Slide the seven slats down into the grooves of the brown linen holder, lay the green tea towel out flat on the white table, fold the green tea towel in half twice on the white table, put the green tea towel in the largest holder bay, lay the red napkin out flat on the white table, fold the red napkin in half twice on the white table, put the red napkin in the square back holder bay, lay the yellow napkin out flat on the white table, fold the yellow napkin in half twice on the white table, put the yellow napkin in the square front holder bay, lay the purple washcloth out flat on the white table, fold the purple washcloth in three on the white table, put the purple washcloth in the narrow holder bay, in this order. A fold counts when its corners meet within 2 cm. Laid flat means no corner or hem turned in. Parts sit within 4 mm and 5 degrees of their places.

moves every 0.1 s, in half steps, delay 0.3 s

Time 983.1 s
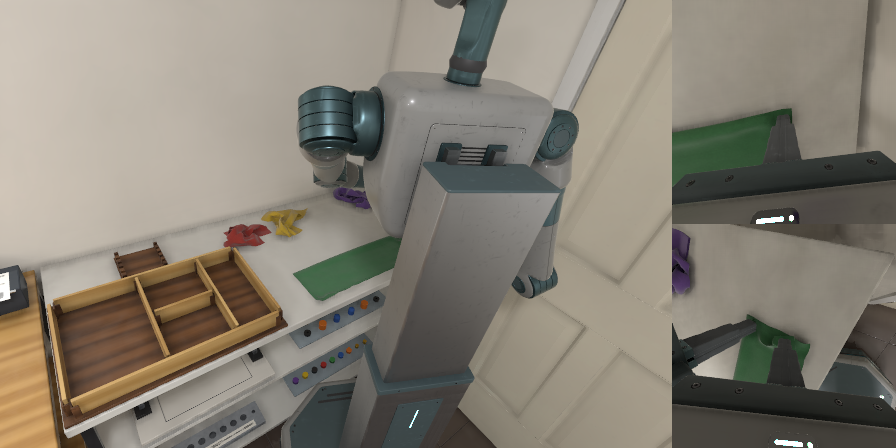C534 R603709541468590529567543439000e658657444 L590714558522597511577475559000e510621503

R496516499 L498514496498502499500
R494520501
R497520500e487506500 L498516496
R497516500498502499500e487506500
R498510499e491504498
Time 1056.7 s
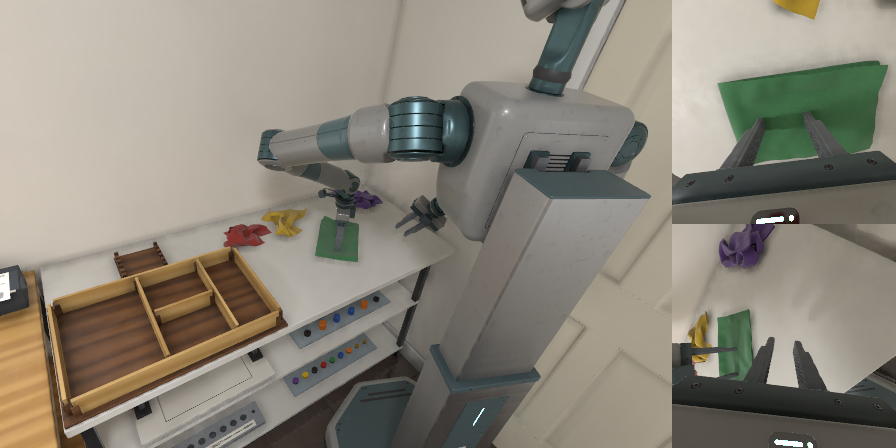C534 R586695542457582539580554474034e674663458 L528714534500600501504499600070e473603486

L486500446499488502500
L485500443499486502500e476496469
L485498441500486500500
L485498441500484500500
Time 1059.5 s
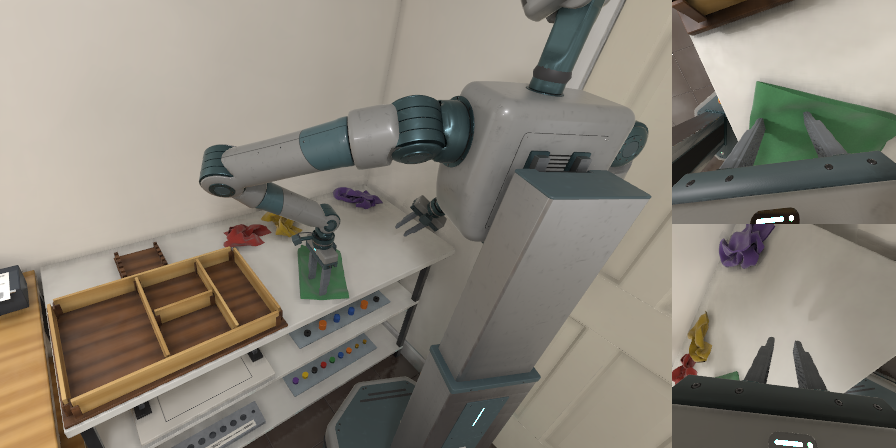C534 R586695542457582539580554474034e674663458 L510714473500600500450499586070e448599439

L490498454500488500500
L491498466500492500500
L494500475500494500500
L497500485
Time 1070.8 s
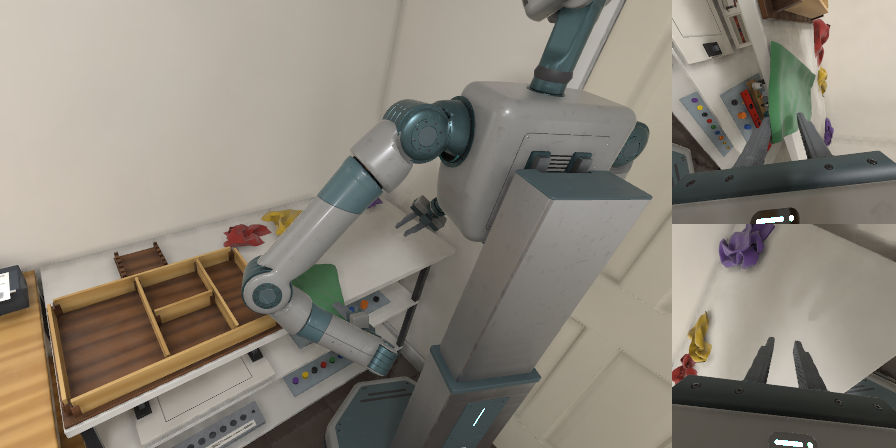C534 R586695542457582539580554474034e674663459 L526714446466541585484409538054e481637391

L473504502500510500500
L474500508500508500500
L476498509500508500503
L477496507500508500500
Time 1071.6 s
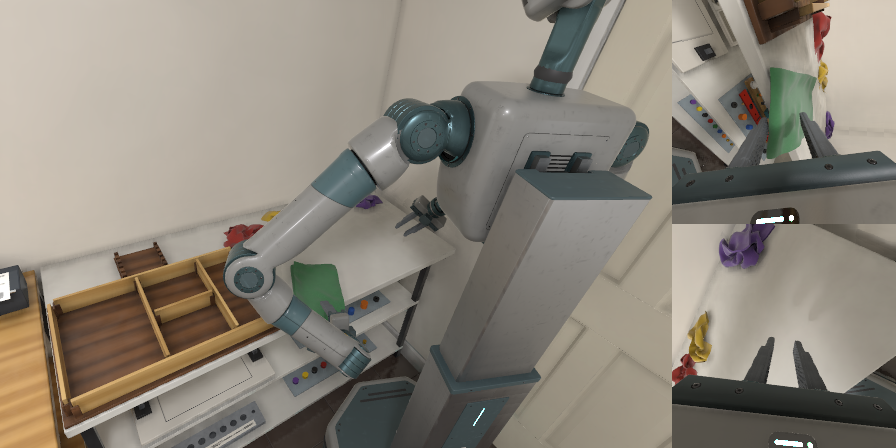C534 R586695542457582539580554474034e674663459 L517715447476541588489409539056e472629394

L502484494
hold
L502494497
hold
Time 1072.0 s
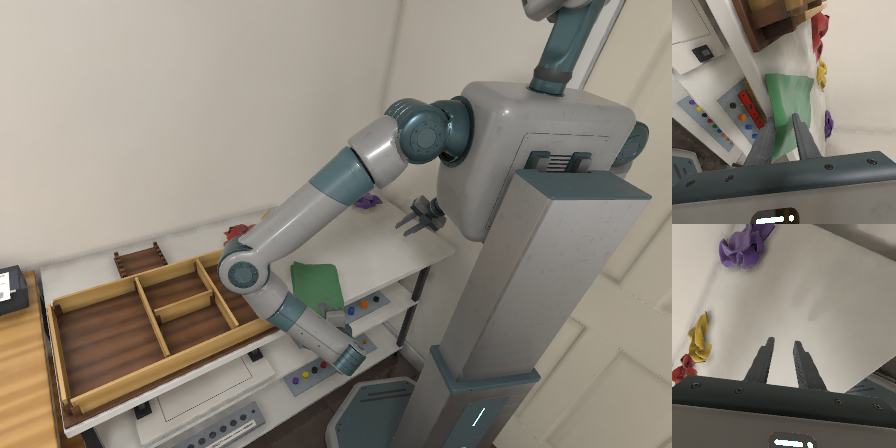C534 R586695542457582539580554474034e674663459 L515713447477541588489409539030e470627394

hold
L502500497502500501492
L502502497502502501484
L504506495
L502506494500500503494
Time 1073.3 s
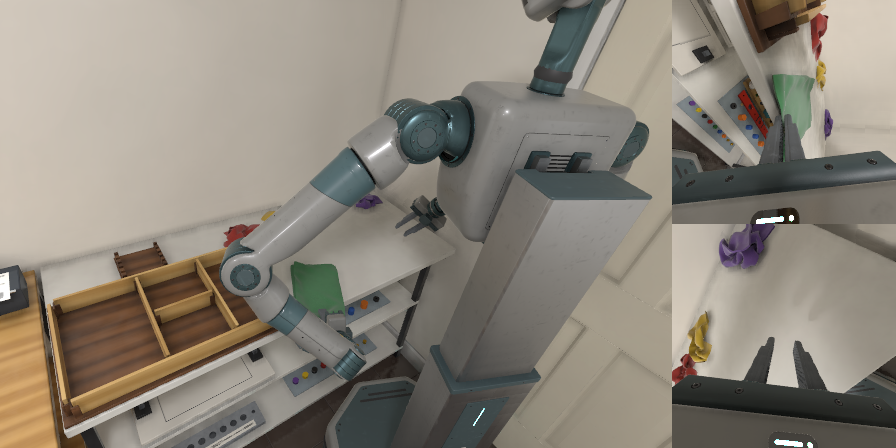C534 R586695542457582539580554474034e674663459 L515714445477540589490408539004e471628394

L502500497498500499490
hold
L502500497497500500500
hold
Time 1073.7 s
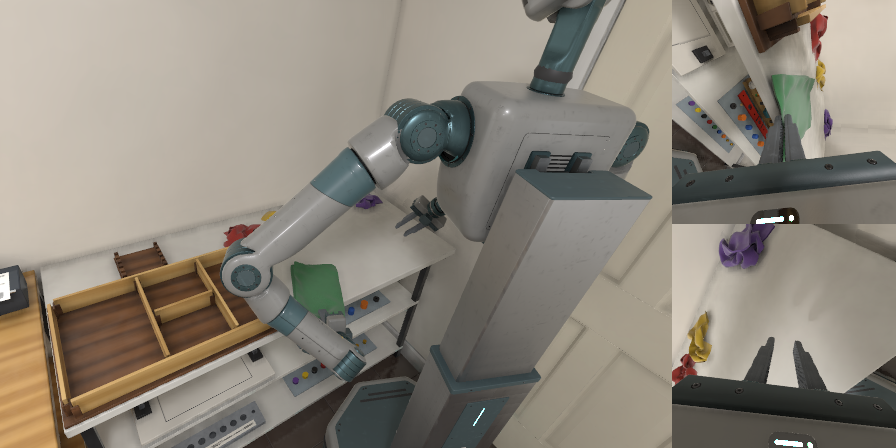C534 R586695542457582539580554474034e674663459 L515714445477539589490408538005e471628393

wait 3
L503496500
L503488500500500500500
L502476501
L501464506503502500500
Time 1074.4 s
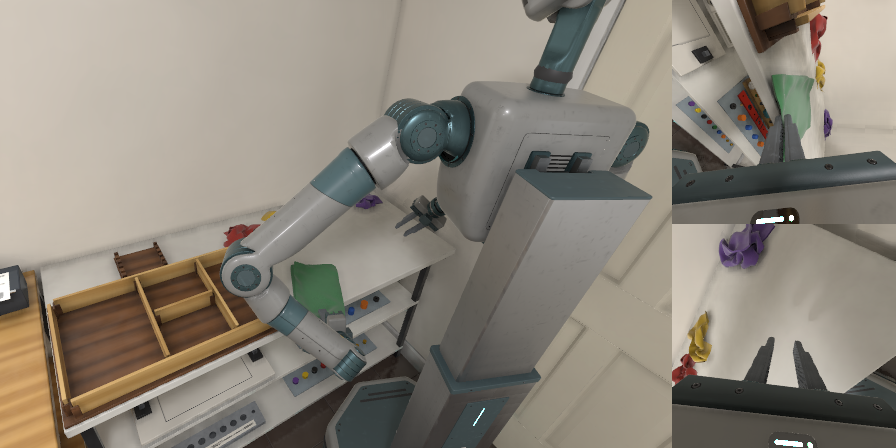C534 R586695542457582539580554474034e674663459 L515714445477539589490408538004e471628393

L500448510506502502500
L500438513509502502500e477476507
L499430514509502502500
L497426518510504500500
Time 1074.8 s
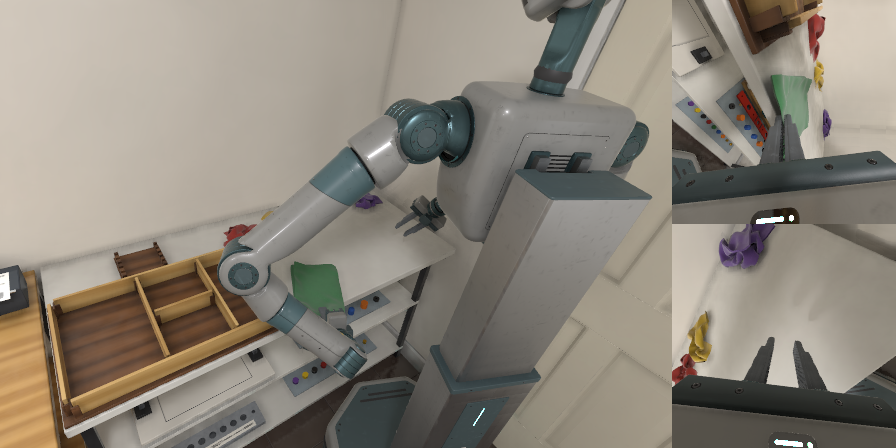C534 R586695542457582539580554474034e674663459 L515712445477540589490408538004e469626393

L495424519512504501500
L496424522513506503500
L495422524513506503500
L492422524513506503500
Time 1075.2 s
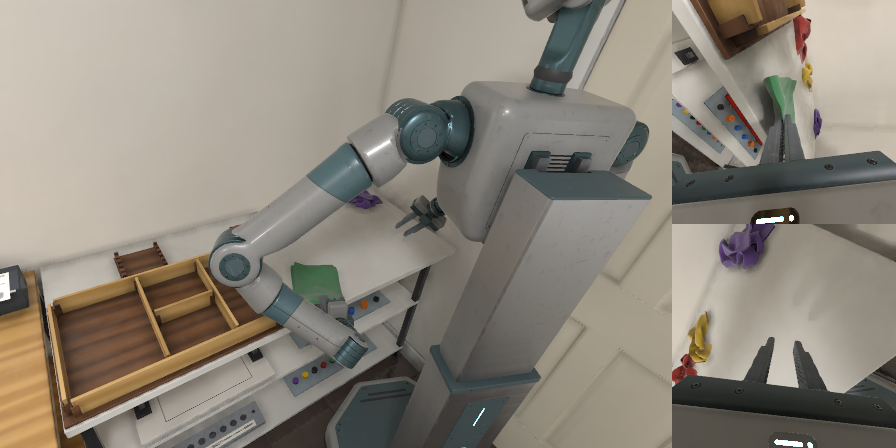C534 R586695542457582539580554474034e674663458 L515700448478536591491407535004e465621394

L492422524513506503500
L491424526513506503500
L491426526513506503500
L491426526513506503500e473460512
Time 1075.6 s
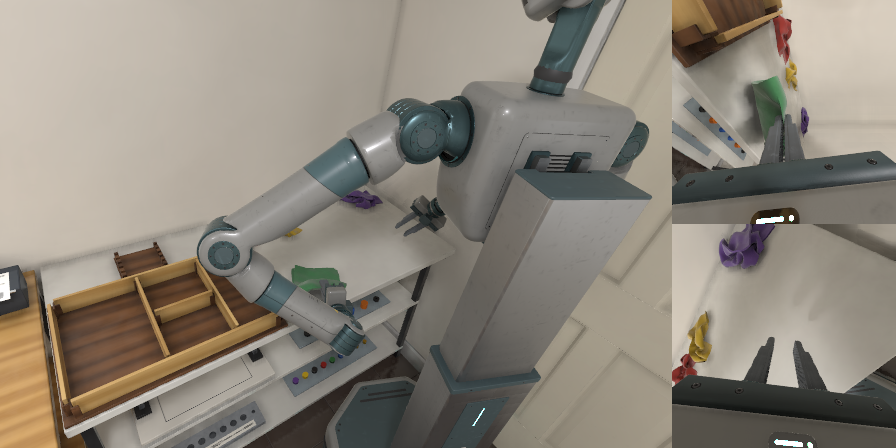C534 R586695542457582539580554474034e674663458 L514689451480530593493405530004e460615394

L488428526512506501500
L485428529512506501500
L484430531510506503500
L484432531509504502500
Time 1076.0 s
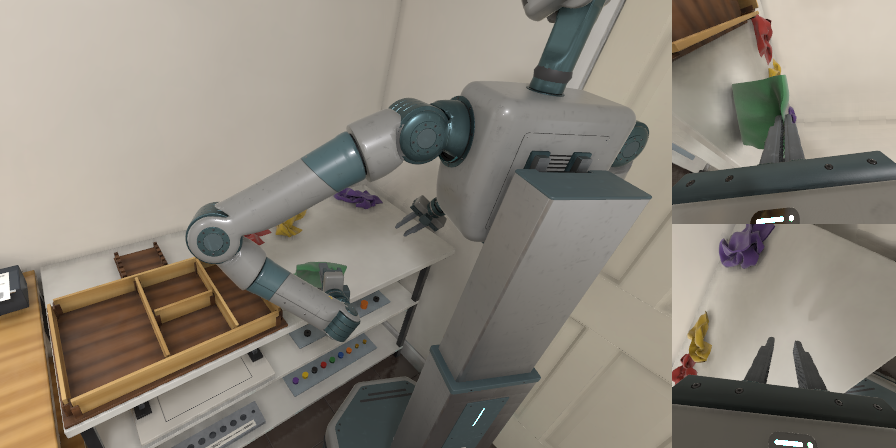C534 R586695542457582539580554474034e674663458 L511675456484523596496403523003e455608395

L484432531509504502500
L483432532509504502500
L480432530509506502500
L478434526509506502500
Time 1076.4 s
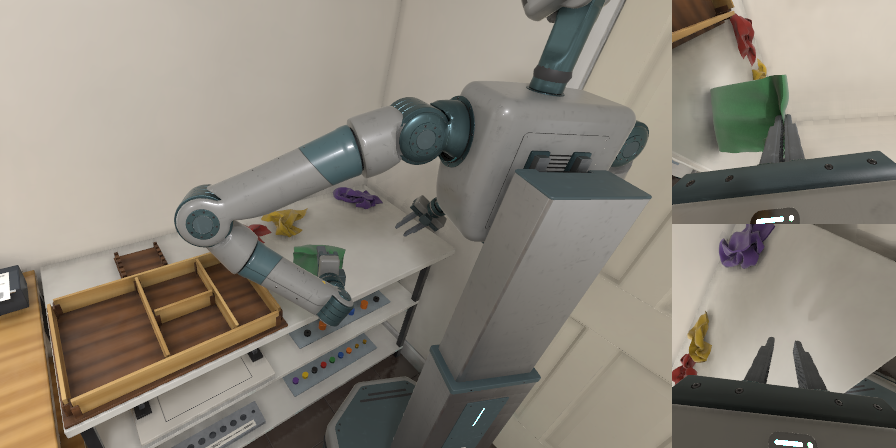C534 R586695542457582539580554474034e674663458 L508664461486518597497402518003e451599397

L473438519507504500500
L466442512507504500500
L458446503
L452448496
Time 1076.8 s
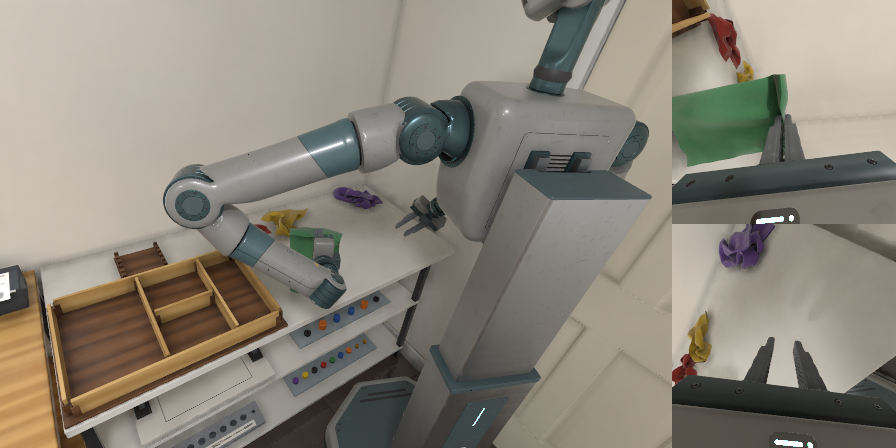C534 R586695542457582539580554474034e674663458 L505653467489514598498401514003e447590398

L449452491
L444454488
L442460483
L439466481500498500500
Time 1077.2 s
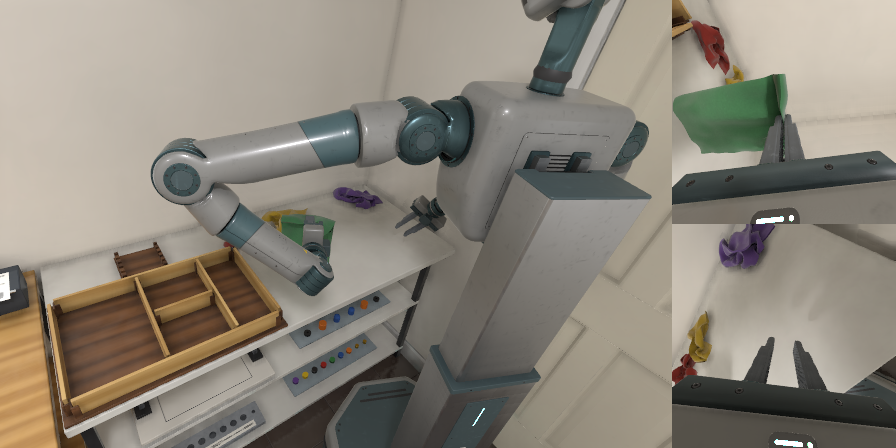C534 R586695542457582539580554474034e674663458 L498644468491511599498401511003e443577398

L436472479497496500500
L434478477
L433484476496494499500
L437490474496494499500
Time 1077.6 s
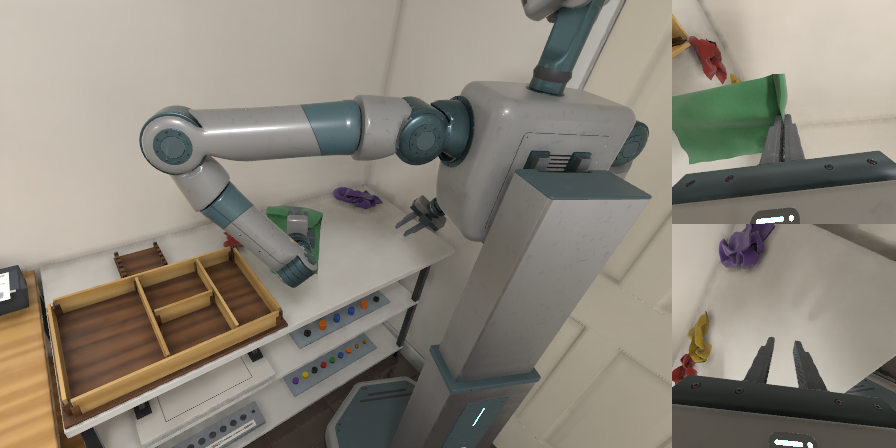C534 R586695542457582539580554474034e674663458 L488637466491511599498401511003e441563398

L455494480496494499500
L477496487
hold
hold
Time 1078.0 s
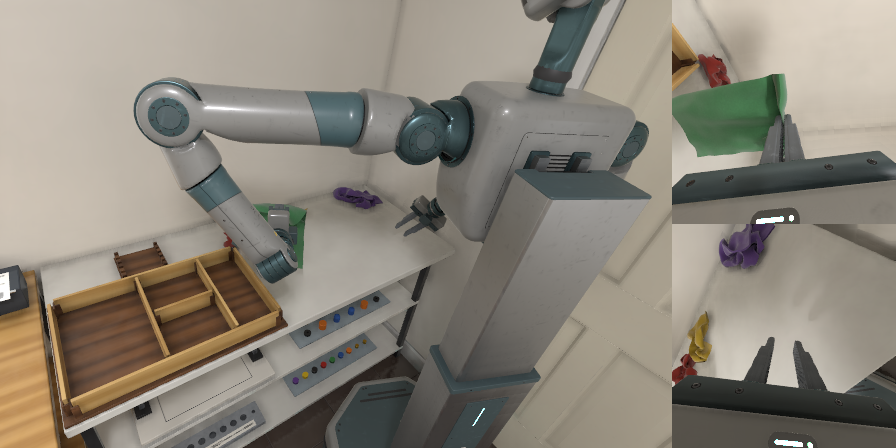C534 R586695542457582539580554474034e674663458 L476634462489514598497401514003e441552398

hold
hold
hold
hold
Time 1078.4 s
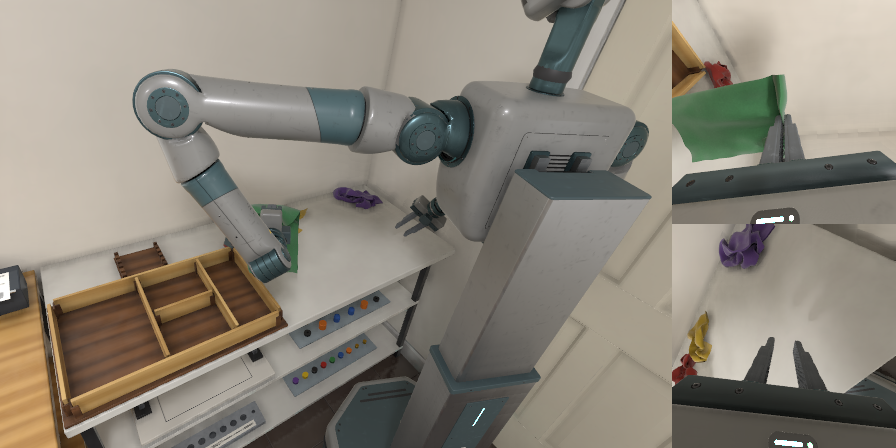C534 R586695542457582539580554474034e674663458 L473634461487515598497401515003e441549398

L481496488499498502500
L460496477496496502500
L440496469494494501500
L433496469493494500500e505456496
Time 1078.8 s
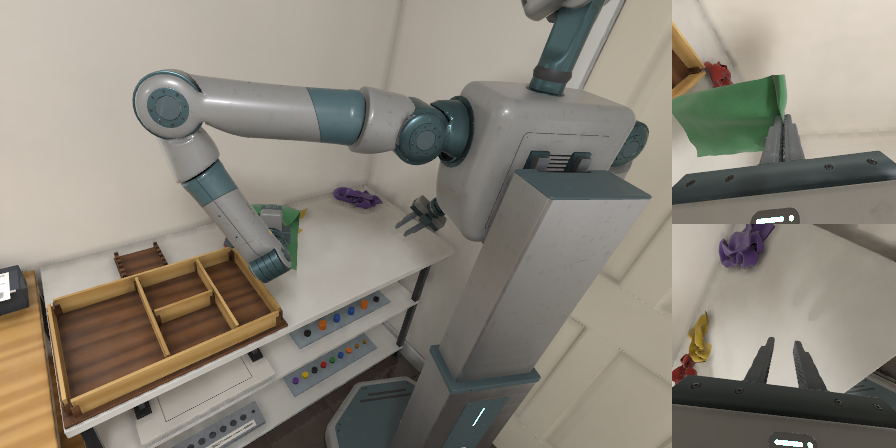C534 R586695542457582539580554474034e674663458 L473634461487515598497401515003e441549398

L430496469493494500500
L431496472491492498500
L432498471491492498500
L432496471491492498500
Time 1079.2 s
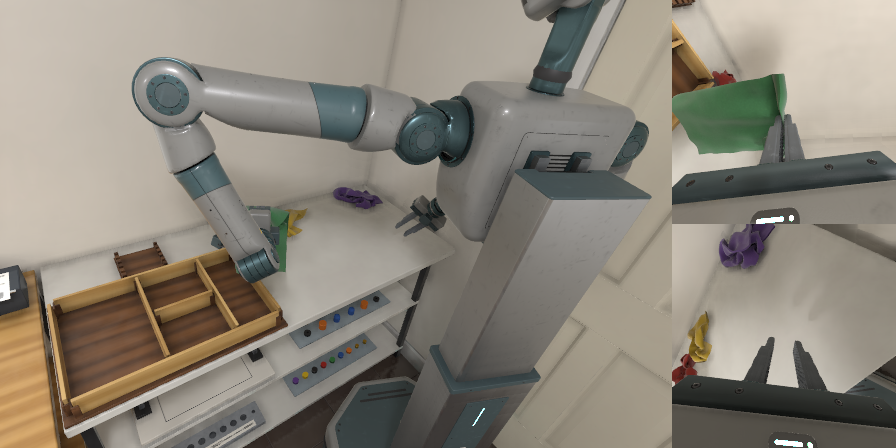C534 R586695542457582539580554474034e674663458 L465634457485518597497402518003e442544399

L432496471493492500500
L431496472491492498500
L431498472491490498500
L429498474490490497500
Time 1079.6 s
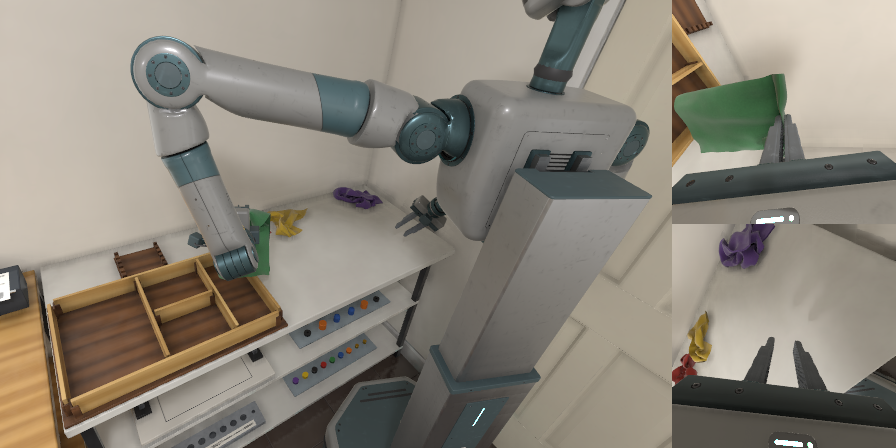C534 R586695542457582539580554474034e674662458 L454634452482522596495403522003e443537399

L429498474490490497500
L428498475488488499500
L428496475487488497500
L427496477488488496500
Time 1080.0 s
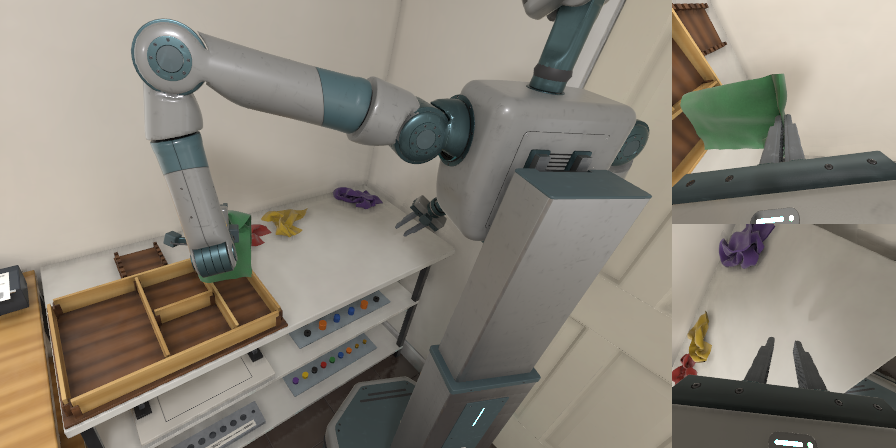C534 R586695542457582539580554474034e674662458 L442634448478527594493404526003e444532399

L427496477488488496500
L427498477488486496500
L427498477488486496500
L427496477486488495500
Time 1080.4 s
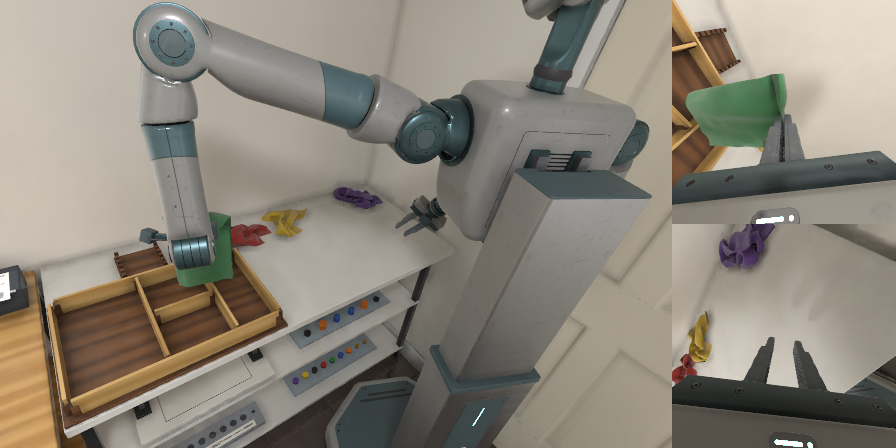C534 R586695542457582539580554474034e674662458 L428634443472535590489406533003e445527400

L427496477486488495500
L428496475487488497500
L428496475487486497500
L430496477488486496500
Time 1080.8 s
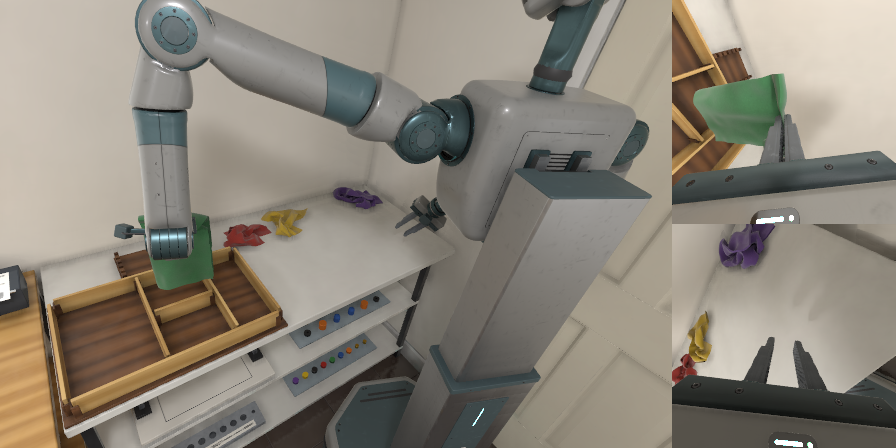C534 R586695542457582539580554474034e674662458 L417634440468541585484409538003e446523401

L427498477486488495500
L427498477486488495500
L427498477486488495500
L430500477485488493500
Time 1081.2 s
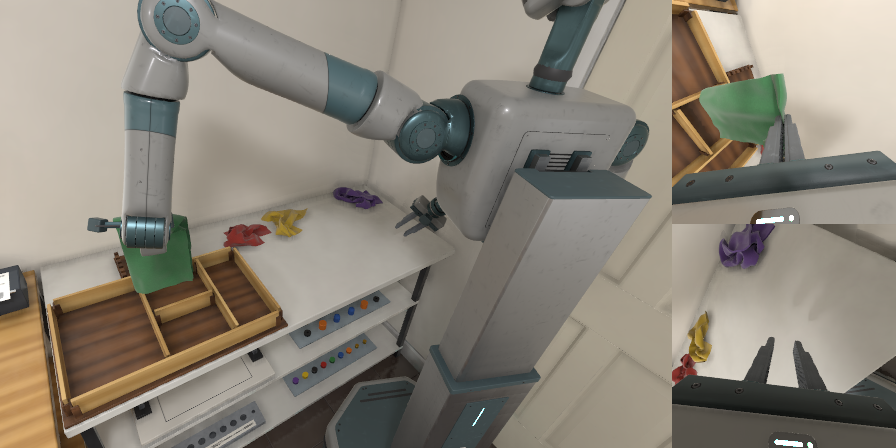C534 R586695542457582539580554474034e674662458 L403634436463549579478413544003e446520403

L430502477485488493500
L430504477483488492500
L429506478483488492500
L429506478484488491500
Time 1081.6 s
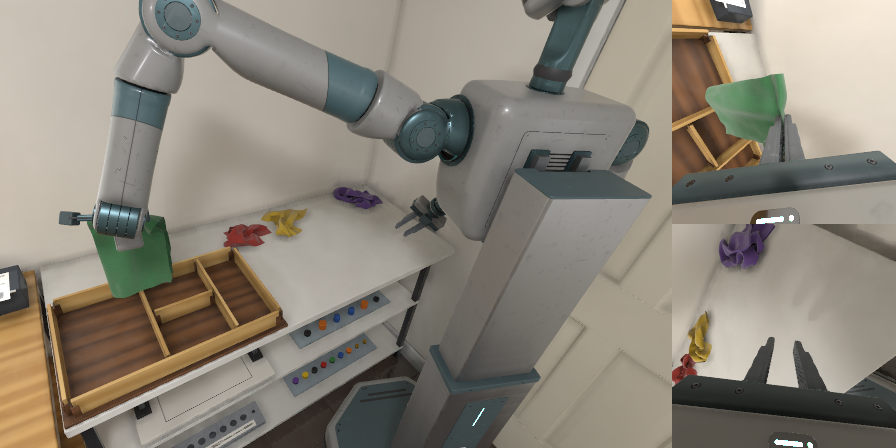C534 R586695542457582539580554474034e674662458 L392634433460555573473417548003e446519404

L431506478484488491500
L433506479484488491500
L443506482486490492500
L452504484488490493500
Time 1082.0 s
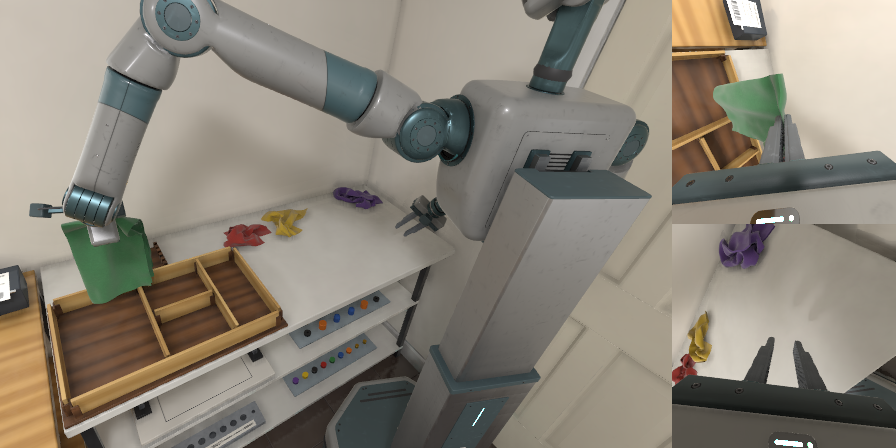C534 R586695542457582539580554474034e674662458 L378636429459565565465424554003e446520407

L467502487491492496500
L477498490
L488498493496498499500
hold
